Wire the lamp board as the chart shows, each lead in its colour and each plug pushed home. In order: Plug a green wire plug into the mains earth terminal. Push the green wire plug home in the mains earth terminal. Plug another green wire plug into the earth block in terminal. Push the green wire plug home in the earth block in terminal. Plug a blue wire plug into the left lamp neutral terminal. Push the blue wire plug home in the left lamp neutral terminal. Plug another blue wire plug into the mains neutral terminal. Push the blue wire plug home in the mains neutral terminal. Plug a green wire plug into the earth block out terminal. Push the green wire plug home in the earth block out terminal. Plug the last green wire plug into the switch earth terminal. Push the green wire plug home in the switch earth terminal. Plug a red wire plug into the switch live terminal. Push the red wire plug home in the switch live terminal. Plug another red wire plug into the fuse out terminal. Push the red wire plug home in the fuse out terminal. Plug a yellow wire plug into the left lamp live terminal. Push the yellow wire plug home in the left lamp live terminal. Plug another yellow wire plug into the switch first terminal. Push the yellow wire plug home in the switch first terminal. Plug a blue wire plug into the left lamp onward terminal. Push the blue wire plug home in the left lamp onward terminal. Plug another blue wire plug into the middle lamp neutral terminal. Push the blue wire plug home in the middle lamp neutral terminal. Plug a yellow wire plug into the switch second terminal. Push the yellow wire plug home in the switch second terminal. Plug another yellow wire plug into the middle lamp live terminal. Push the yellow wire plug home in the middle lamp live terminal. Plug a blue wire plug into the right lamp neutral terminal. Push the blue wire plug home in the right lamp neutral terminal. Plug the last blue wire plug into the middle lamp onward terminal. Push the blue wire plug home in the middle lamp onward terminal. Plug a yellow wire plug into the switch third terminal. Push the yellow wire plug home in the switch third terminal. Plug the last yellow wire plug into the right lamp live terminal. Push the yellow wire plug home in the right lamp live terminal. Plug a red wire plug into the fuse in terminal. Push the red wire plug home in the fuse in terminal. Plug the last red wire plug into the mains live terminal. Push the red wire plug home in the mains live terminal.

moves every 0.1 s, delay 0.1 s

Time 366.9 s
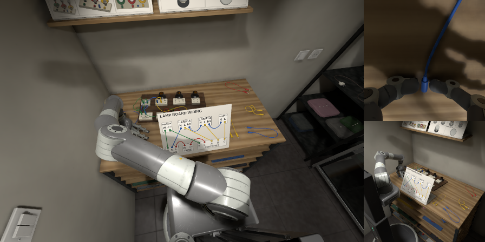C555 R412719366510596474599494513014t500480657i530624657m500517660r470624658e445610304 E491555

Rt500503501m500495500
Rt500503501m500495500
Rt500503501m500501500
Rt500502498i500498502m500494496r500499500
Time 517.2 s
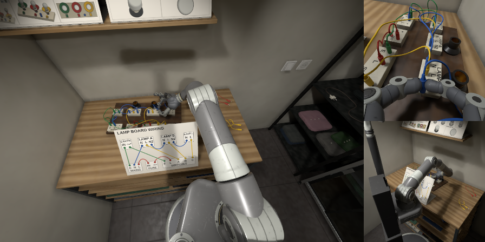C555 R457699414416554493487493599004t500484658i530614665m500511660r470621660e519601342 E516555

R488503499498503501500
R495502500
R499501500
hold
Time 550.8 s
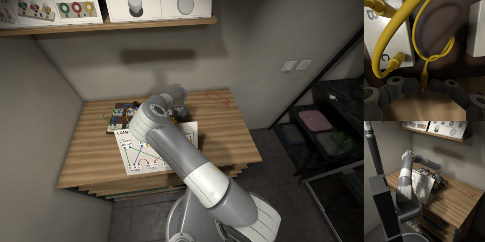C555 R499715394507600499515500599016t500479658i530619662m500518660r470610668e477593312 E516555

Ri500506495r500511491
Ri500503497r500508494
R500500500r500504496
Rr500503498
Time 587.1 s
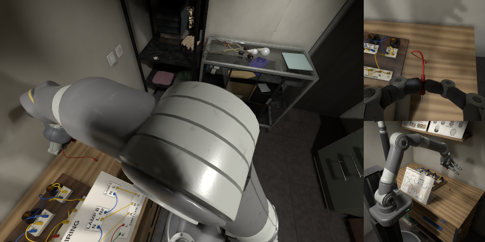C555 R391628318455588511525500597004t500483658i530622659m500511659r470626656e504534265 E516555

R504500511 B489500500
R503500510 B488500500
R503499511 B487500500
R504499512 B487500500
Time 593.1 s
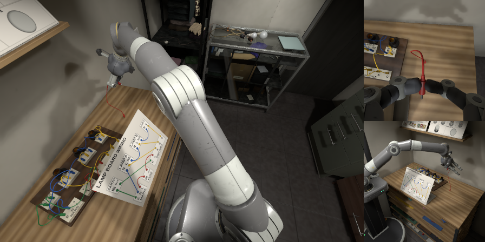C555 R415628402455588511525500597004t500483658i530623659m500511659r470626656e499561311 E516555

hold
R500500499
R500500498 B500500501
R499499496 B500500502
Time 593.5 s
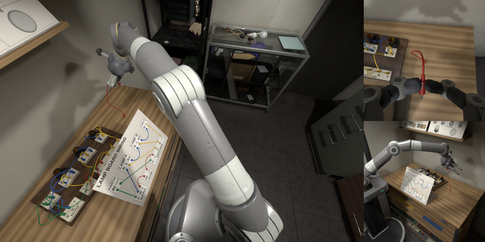C555 R415629402455588511525500597004t500483658i530623659m500511659r470626656e499561311 E516555

B500500503
R502500499 B501500503
R504500502 B501500504
R504500503500501500500 B500500504
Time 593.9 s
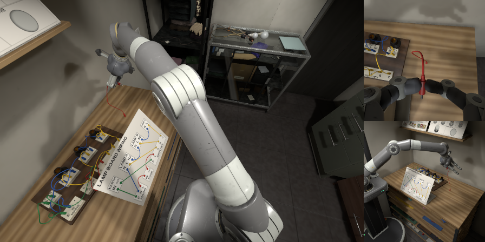C555 R415628401455588512525500597004t500483658i530623659m500511659r470626656e499560310 E516555

R503500502 B500500505
R504500502500501500500 B500500505
R506500504 B501500506
R507500504500501500500 B501500506
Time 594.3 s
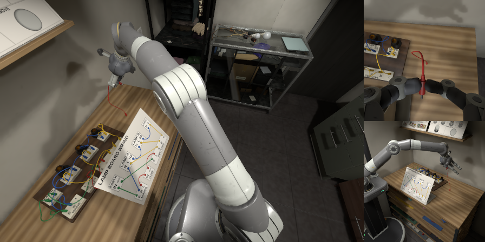C555 R416628402455588512526500597004t500483658i530623659m500511659r470626656e500560311 E516555

R507499504500501500500 B500500507
R508499505500501500500 B500500508
R508499505500502500500 B501500509
R509500506 B501500509
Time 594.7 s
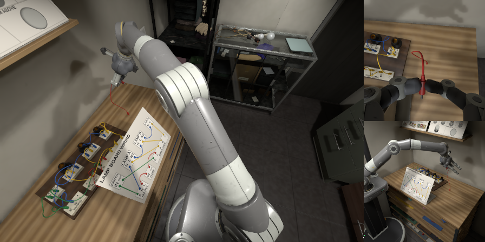C555 R419628405455588513527500596004t500483658i530623659m500511659r470626656e501559311 E516555

R510500506500501500500 B501500509
R510500506500502500500 B501500510
R511500507500502500500 B500500510
R512500507500502500500 B500500511
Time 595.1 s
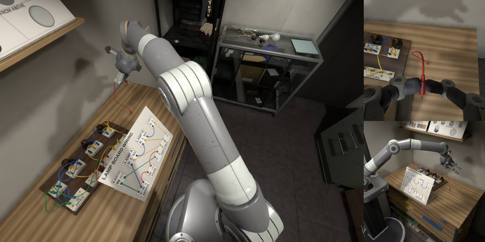C555 R424628407455588514530500595004t500483658i530623659m500511659r470626656e503559312 E516555

R513499507500502500500 B501500512
R513499507500502500500 B501500512
R514500508500502500500 B501500512
R515500509500503500500e502499500 B501500513
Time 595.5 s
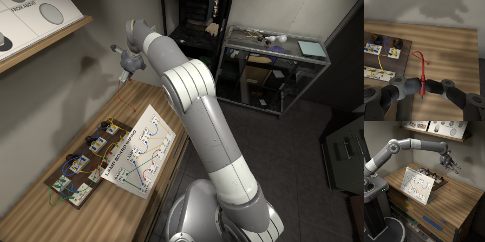C555 R429629411456588515533501594004t500483658i530623659m500511659r470626656e505558313 E516555

R515499509500503500500 B501500514
R515500508500502500500 B501500515
R517500509500503500500 B501500515
R518499509500503500500 B501500515
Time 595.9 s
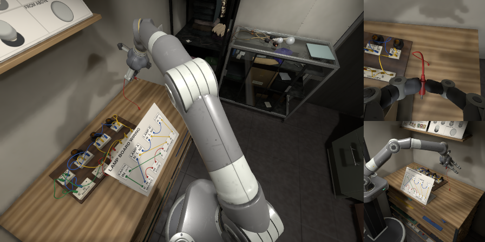C555 R435629414456588517536501593004t500483658i530623659m500511659r470626656e507558313 E516555

R519499509500503500500 B501500516
R519500509500503500500 B501500517
R520500509500503499500 B502500517
R521500509500503499500 B502500517
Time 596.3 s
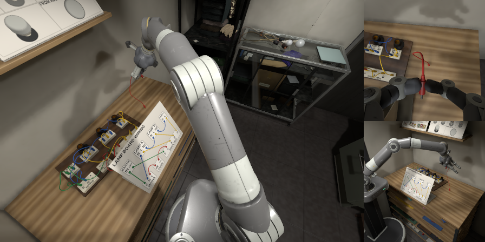C555 R443628419457588519541501591004t500483658i530623659m500511659r470626656e510557314 E516555

R522500510500504500500 B501500517
R522500509500504500500 B501500518
R522499508500503500500 B501500519
R523500509500503500500 B501500519
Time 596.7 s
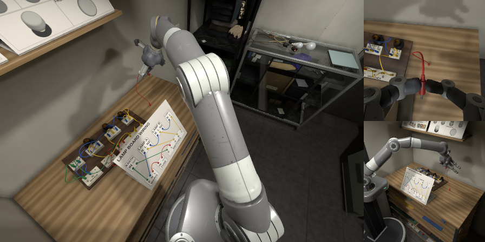C555 R453629423459589521546500589004t500483658i530623659m500511659r470626656e513556315 E516555

R524500510500504500500 B502500519
R524499509501504500500 B502500520
R525500509500504500500 B501500520
R526500508500504500500 B501500520
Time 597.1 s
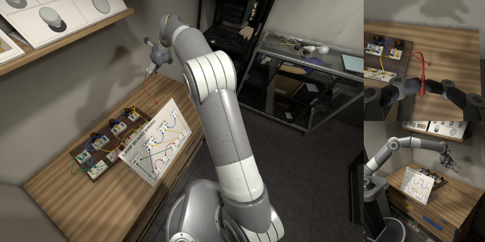C555 R463628427460588524551500586004t500483658i530623659m500511659r470626656e516555316 E516555

R528500509500504500500 B502500521
R527500508500504500500 B502500521
R527500508500504500500 B501500522
R528499507500504500500 B501500522
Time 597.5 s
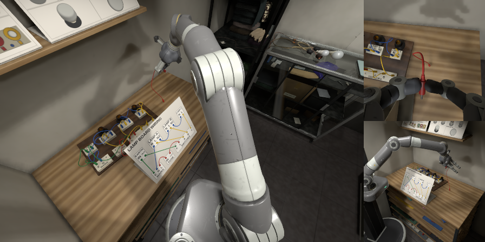C555 R476629431461588526556500583004t500483658i530623659m500511659r470626656e521553317 E516555

R529499506500504500500 B502500522
R530500507500504500500 B502500522
R530500507500504500500 B502500523
R530499506500505499500 B502500523
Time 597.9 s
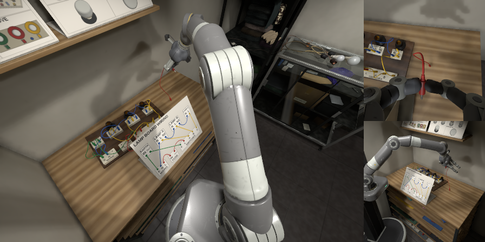C555 R488629434463588528561500579004t500483658i530623659m500511659r470626656e525553318 E516555

R531499505500505499500 B501500523
R532501505500504500500 B501500523
R532500504500504500500 B502500524
R532500504500505500500 B502500524
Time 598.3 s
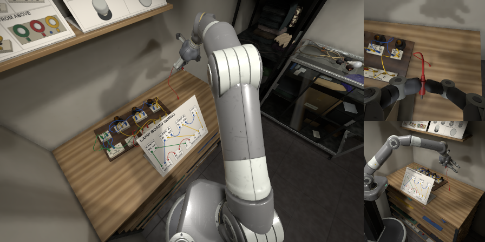C555 R502629437465589531566500575004t500483658i530623659m500511659r470626656e530552318 E516555

R532500504500505500500 B502500524
R533499503500505500500 B502500524
R533499502500505500500 B502500524
R533500501500505500500e507499500 B502500524
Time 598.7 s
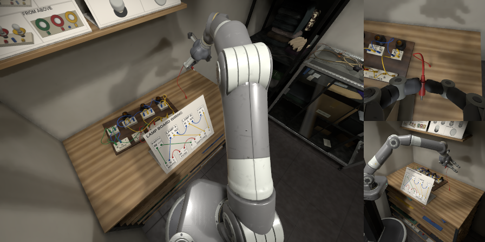C555 R516628439467588533572500570004t500483658i530623659m500511659r470626656e535551318 E516555

R533500501500505500500 B502500525
R533500501500505500500 B501500525
R534500500500505500500 B501500525
R536500499500505500500 B502500525
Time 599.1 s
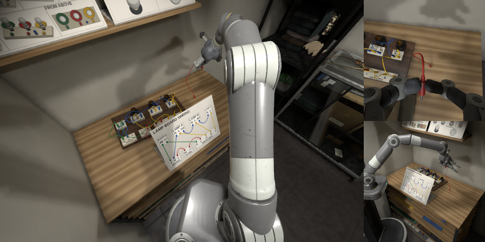C555 R533628440470588536577500563004t500483658i530623659m500511659r470626656e539550318 E516555

R535500498500505500500 B502500525
R535500498500505499500 B502500525
R534499497500505499500 B502500525
R534499497500505500500 B502500526
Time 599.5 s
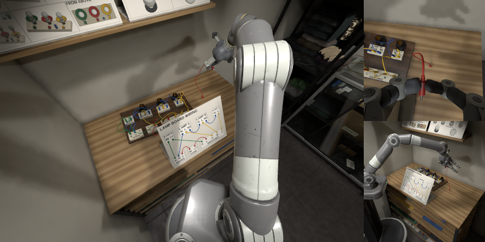C555 R548628439473589538582500557004t500483658i530623659m500511659r470626656e544549318 E516555

R534500496500505500500 B502500526
R535500495500505500500 B502500525
R535500494500505500500 B502500525
R535500494500505500500 B502500525
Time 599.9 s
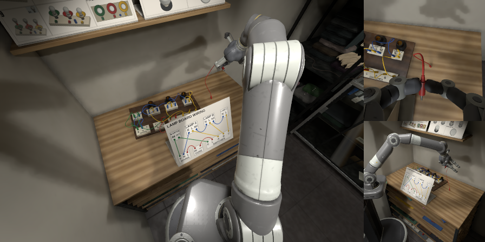C555 R562628437476588540586500552004t500483658i530623659m500511659r470626656e549549317 E516555

R535500493500505500500 B502500525
R534500493500505500500 B501500525
R534499492500505500500 B501500525
R533499491500505500500 B502500525
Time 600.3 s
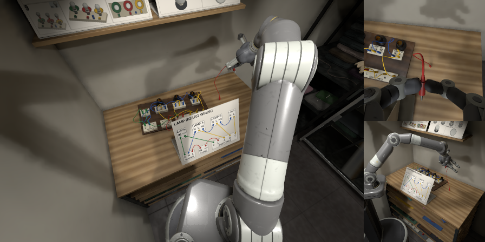C555 R577628435479588542589500545004t500483658i530623659m500511659r470626656e554548316 E516555

R533500491500505500500 B502500524
R533501490500505500500 B502500524
R532500489500505500500 B502500524
R532499489500505500500e507500499 B502500525
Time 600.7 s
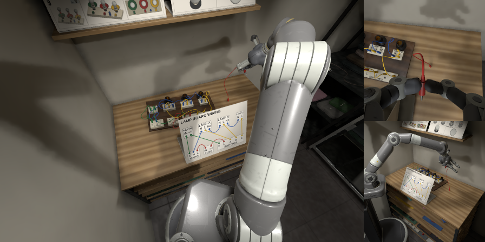C555 R594628430482588543593500537004t500483658i530623659m500511659r470626656e559548315 E516555

R531500489500505500500 B502500524
R531501488500504499500 B502500524
R532500487500505499500 B502500524
R531499487500505500500 B501500524
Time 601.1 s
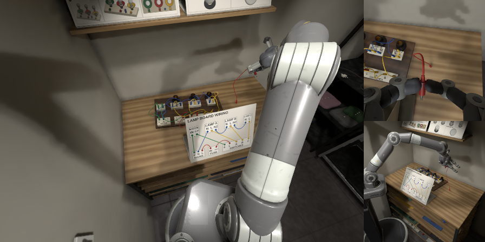C555 R608629425486588545595500530004t500483658i530623659m500511659r470626656e562548314 E516555

R529500487500505500500 B501500523
R529500486500505500500 B502500523
R529500486500504500500 B502500522
R529500485499504500500 B502500522
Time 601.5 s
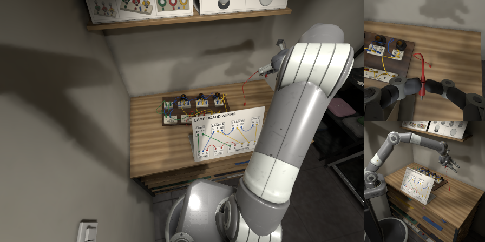C555 R620628420489588546597500524004t500483658i530623659m500511659r470626656e567547313 E516555

R528500484500505500500 B502500522
R527500485500505500500 B501500522
R526500485500504500500 B501500522
R526500484500504500500 B502500522
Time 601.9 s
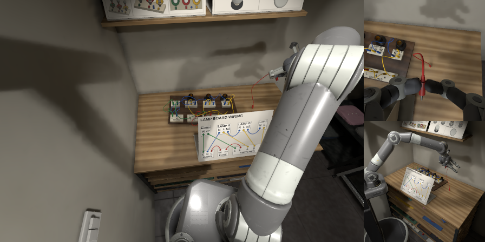C555 R632628413492588546599500517004t500483658i530623659m500511659r470626656e571547311 E516555

R525500484500505500500 B502500521
R525500484500504500500 B501500520
R524499483500504500500 B501500520
R523499484500504500500 B502500520
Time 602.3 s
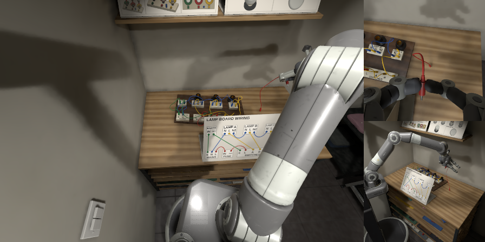C555 R645628405495588547600500510004t500483658i530623659m500511659r470626656e576547309 E516555

R522500484500504499500 B502500519
R522501484500504499500 B501500519
R521500483500504500500 B501500519
R521499483500504500500 B501500518
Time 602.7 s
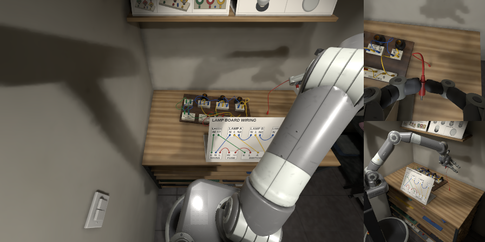C555 R654629399498588547600500504004t500483658i530623659m500511659r470626656e578547307 E516555

R521500484500504500500 B501500517
R520500484500504500500 B502500517
R518499484500503500500e505502500 B502500517
R517500485500503500500 B501500517
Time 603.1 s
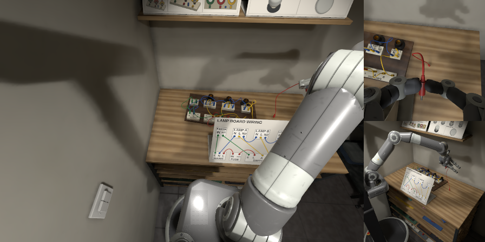C555 R663628392501588547600500498004t500483658i530623659m500511659r470626656e582547306 E516555

R516500485500503500500 B501500516
R517499484500504500500 B501500515
R517500484500504500500 B501500515
R515500485500503500500 B501500515
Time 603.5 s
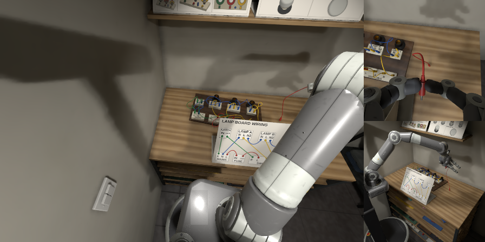C555 R671628385503588547600500493004t500483658i530623659m500511659r470626656e584548305 E516555

R514499486500503500500 B501500514
R514499485500503500500 B501500513
R514500485500503500500 B501500513
R512500487 B501500512
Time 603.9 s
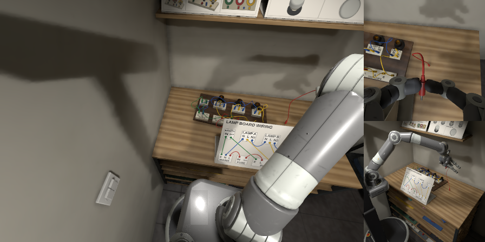C555 R678628378505588547599501488004t500483658i530623659m500511659r470626656e587548303 E516555

R511500487499502500500 B501500511
R512500487499503500500 B501500511
R511500488500503500500 B501500511
R509500489 B500500510
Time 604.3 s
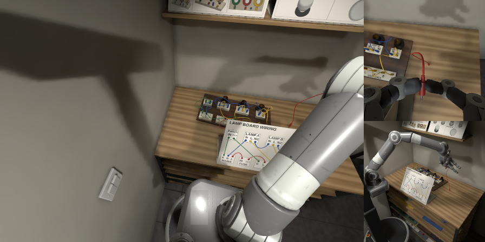C555 R683628373507589546599500485004t500483658i530623659m500511659r470626656e589548302 E516555

R509500489500502499500 B500500509
R509500489500502499500 B501500509
R508500490500502500500 B501500509
R508500491500502500500 B501500508
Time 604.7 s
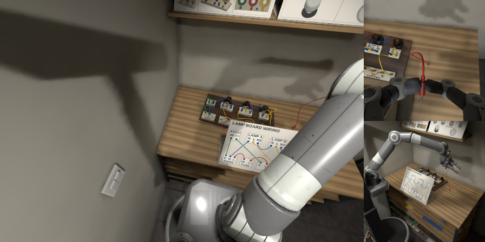C555 R687628368509588546598500482004t500483658i530623659m500511659r470626656e591548301 E516555

R507499491500502500500 B500500507
R507499491500502500500 B500500506
R507500491 B501500506
R506500493500501500500 B501500506
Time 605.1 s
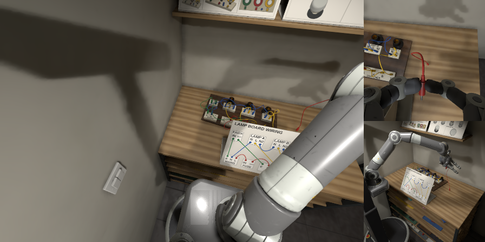C555 R690628364510588546598500479004t500483658i530623659m500511659r470626656e592548300 E516555

R504501495500501500500 B500500505
R504500494500501500500 B500500504
R505499493500501500500 B500500503
R504500495500501500500 B500500503
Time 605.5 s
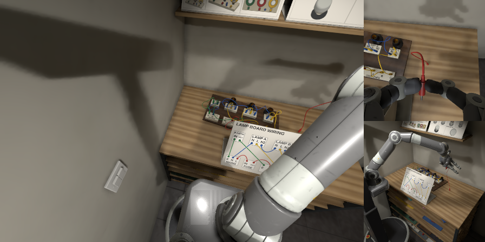C555 R693628361511588545597500477004t500483658i530623659m500511659r470626656e594549299 E516555

R502501497
R501500497500501500500 B500500502
R502499497
R502499497
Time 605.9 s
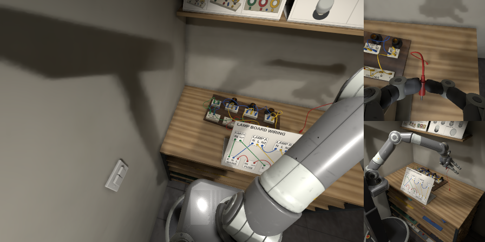C555 R694629359511588545597500476004t500483658i530623659m500511659r470626656e594549298 E516555

R502500497
hold
hold
hold
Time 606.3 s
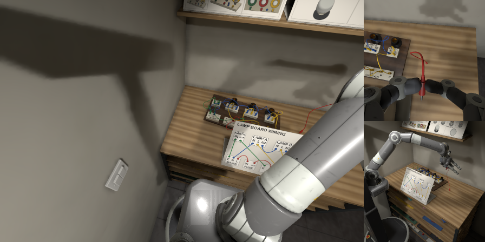C555 R695628358511588545597500476004t500483658i530623659m500511659r470626656e594549298 E516555

hold
R496489498499498500500
R492476496498495500500
R488464493498492500500
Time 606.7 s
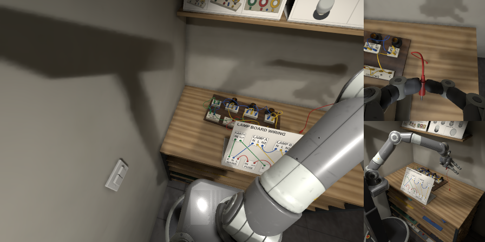C555 R694627358510589545597500477004t500483658i530623659m500511659r470626656e594548297 E516555

R484458492497490501500
R481457493496490501500
R479459494496489501500
R474462495495485501500
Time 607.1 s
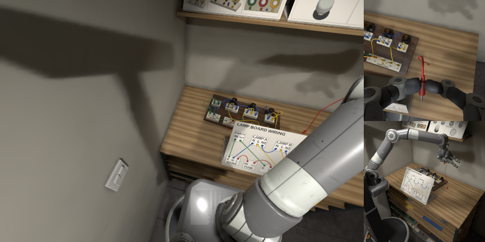C555 R688610355505591542599499490004t500483658i530623659m500511659r470626656e591544293 E516555

R470465494493480501500
R468469495492475500500
R467473497492473499500
R462475500492473499500
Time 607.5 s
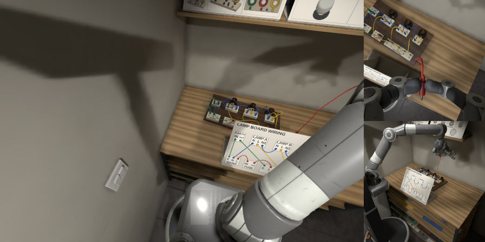C555 R675594352495594534598499519004t500483658i530623659m500511659r470626656e588541290 E516555

R457476503492473499500
R455480507493474498500
R456484510494474497500
R459489511495473497500
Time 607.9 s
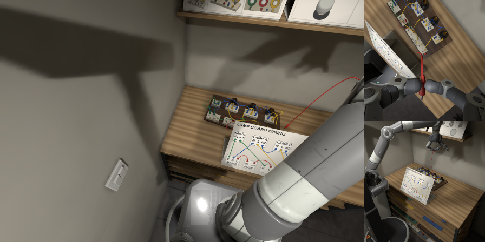C555 R655583353488598518580499559004t500483658i530623659m500511659r470626656e581536288 E516555

R462493512495472497500
R464497513495471496500
R464499514496471495500
R462498517497472495500
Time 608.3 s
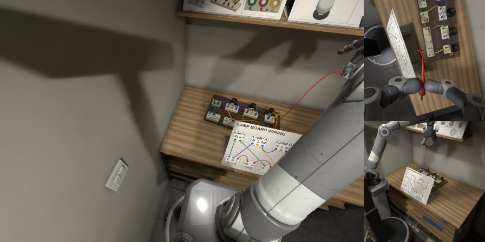C555 R641581357489599508553499585004t500483658i530623659m500511659r470626656e575534288 E516555

R460498519497472495500
R458499521498472496500
R457500522499472497500
R462500520500472498500
